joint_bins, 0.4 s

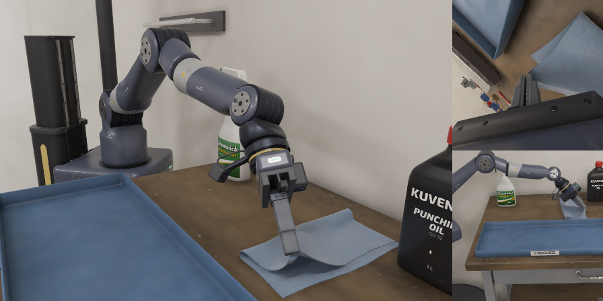R joints 42 66 34 -21 41 -44, 613 -568 62, 32 -60 -73, -9 75 -66, 2. Torso joints 480. Camera 631 -1036 334, -22 93 -28, 97 23 0

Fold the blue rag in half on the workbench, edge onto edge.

131 131 137 126 111 133 0 128
